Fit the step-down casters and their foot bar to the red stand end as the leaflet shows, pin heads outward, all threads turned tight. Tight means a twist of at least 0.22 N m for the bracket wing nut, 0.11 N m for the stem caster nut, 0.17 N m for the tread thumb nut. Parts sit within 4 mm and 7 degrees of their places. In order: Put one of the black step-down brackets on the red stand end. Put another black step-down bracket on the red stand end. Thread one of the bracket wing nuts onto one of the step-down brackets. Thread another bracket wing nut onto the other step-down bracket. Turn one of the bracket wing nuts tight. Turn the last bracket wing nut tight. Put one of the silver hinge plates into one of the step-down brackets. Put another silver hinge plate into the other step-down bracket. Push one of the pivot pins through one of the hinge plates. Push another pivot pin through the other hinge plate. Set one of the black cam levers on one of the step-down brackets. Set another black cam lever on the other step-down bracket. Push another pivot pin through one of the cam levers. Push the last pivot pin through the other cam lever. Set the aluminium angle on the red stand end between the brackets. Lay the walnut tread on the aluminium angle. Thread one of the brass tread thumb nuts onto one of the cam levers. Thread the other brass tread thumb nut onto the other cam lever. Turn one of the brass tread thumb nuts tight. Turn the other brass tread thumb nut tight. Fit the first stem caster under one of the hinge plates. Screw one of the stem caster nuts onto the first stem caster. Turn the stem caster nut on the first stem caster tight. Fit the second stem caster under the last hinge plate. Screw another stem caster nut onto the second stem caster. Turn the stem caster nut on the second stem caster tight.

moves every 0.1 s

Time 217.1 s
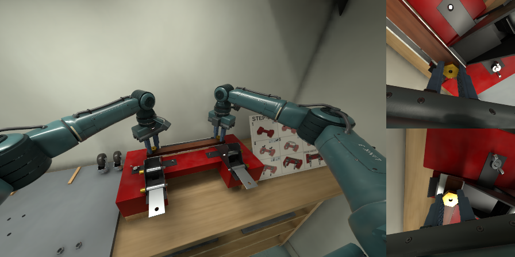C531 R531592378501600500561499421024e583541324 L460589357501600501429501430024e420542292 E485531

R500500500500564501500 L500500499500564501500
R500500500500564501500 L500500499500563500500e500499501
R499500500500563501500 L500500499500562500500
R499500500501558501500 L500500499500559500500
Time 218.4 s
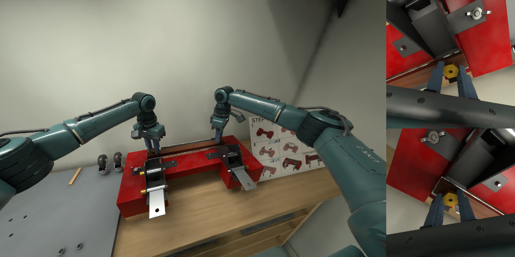C531 R531593378501600500454500411024e583543324 L460591357501600501406501535024e420544292 E485531

R500500500500450500500 L500500499500450500500
R500500500501438500500 L500500500500437500500
R500500500501438500500e501502500 L501500500500437500500e502499501
R500500500500437500500e500496500 L501500500499437500500e501498500
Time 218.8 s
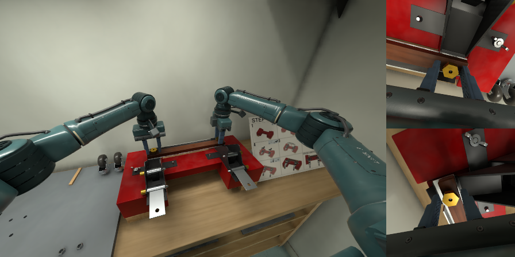C531 R531594378500600500530500405037e584545324 L461591357501600501409501458037e420545292 E485531

R500500500500437499500 L500500500500437500500
R500500500500437499500 L499500500500437500500
R500499500500437500500 L500499500500437500500
R500500500500437500500e501499500 L500500500500437500500e500501500
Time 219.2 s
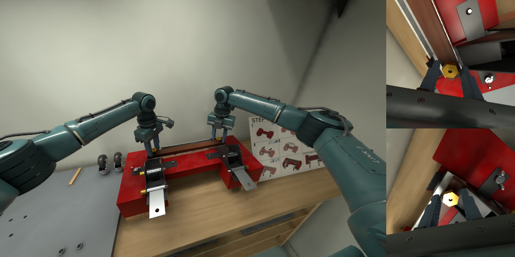C531 R531593378501600500593499464037e583544324 L461591357501600500476501403037e421546292 E485531

R500500500500437500500 L500501500500437500500
R500500500500437500500 L500500500500437500500
R500501500500437499500e500499500 L500500500500437500500e500500500
R500500500501437499500 L500500500500437500500
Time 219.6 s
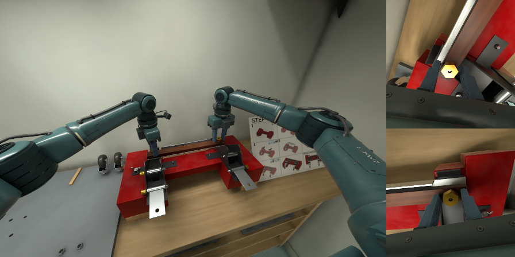C531 R531593378501600499586500551037e583543324 L461591357501600500561500421037e421546293 E485531

R500499500501437500500 L499500500500437500500
R500500500500437500500e501499500 L500500500500437500500e500501500
R500501500500436500500 L500500500500437500500
R500500500500437500500 L500500500501437500500
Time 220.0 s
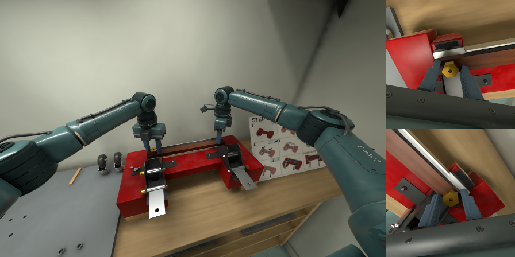C531 R531593378500600500514500599037e583543324 L461591357501600500600499498037e421546293 E485531

R500499500501437500500 L500500500501437500500
R500500500501437499500e501498500 L500500500500437500500e500499500
R500500500501437499500 L500500500500437499500
R500500500500437499500 L500500500500437500500
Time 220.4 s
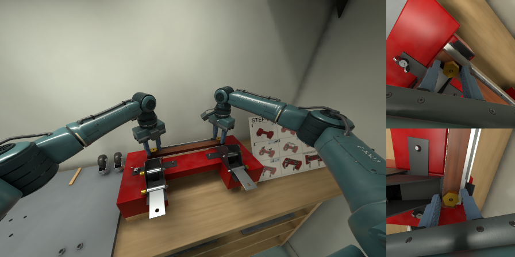C531 R531593378501600500431500572037e583543324 L461591357501600501563499577037e421547293 E485531

R500500500500437500500e501499499 L500500500500437500500
R500500500500437500500 L500500500500437500500
R500500500500446500463 L500500500501445500463
R500501500500487500500 L501500500500487500500
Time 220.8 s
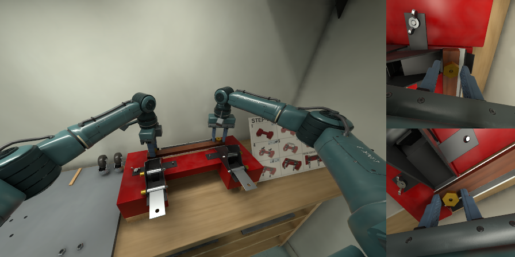C531 R531594378501600500400501495033e583543324 L460592357501600500483500598037e421549293 E485531

R500500500500532500500 L500500500500532500500
R500500500500557500500e501499500 L500500500500558500500e498496500
R500500500500562500500 L500500499500563500500
R500500500500563500500 L500500500500563500500
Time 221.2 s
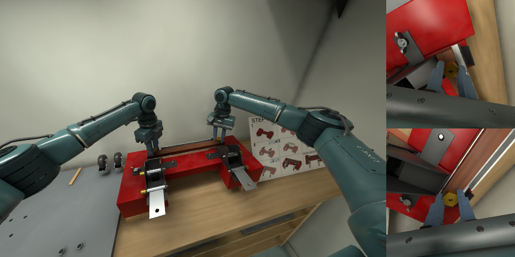C531 R531593378501600500416501555025e583543324 L461591357501600501544499590025e421548293 E485531

R500500500500563501500e501498500 L500500500500563500500e500501500
R500500500500563501500 L500500500500563500500e499496500
R500500500500563501500 L500500500500563500500
R500500500500563501500 L500500500500562501500
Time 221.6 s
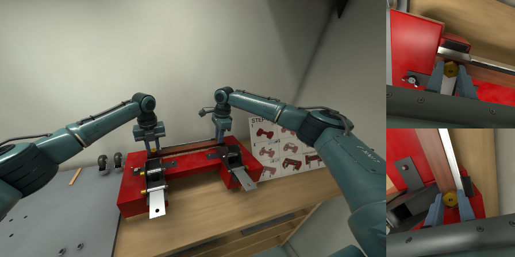C531 R531594378501600500490500600025e583543324 L461592357501600501598499522025e421547292 E485531

R500500500500564501500e500499499 L500500500500563501500
R500500500500563501500 L501500500500563501500
R500500500500563501500 L501500500500563500500
R500500500499563501500 L501500500500563500500e500495501
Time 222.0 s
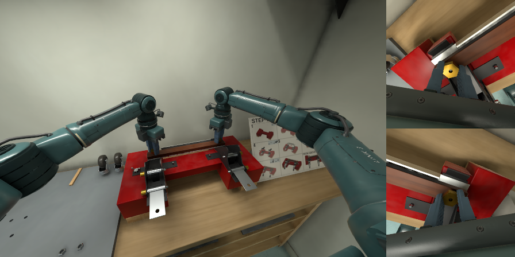C531 R531594378501600500572499569024e584544324 L461592357501600501578499437025e421547292 E485531

R500500500499563501500e500500499 L500500500500563501500
R500500500500563501500 L500500499500564501500
R500500500500563501500 L500500499500563501500
R500500500500564501500e500499500 L500500499500563500500e500501501
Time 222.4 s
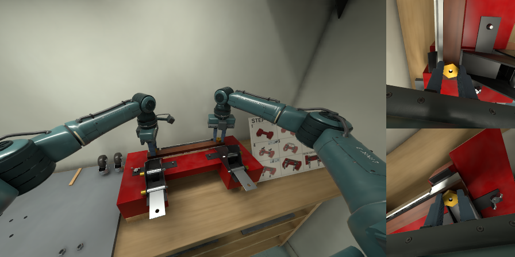C531 R531594378501600500599499487024e583544324 L461592357501600500499500400025e421545292 E485531

R500500500500563501500 L500500499500563500500
R500500500500563501500 L500500499500564501500
R500500500500563501500 L500500499500563501500
R500500500500563501500e501499500 L500500499500563500500e499497501
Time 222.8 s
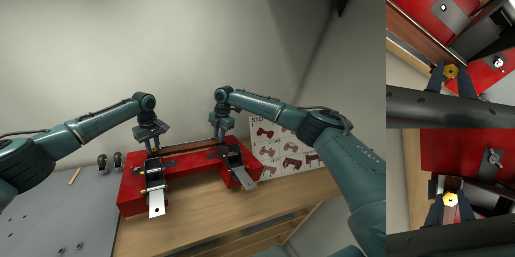C531 R531593378501600500551499414024e583543324 L461591357501600501421501438025e421545292 E485531

R500500500500563501500 L500500499500563500500
R500500500500563501500 L500500499500563500500
R500500500500559501500 L500500499500559500500
R500500500500538501500 L500500499500538501500
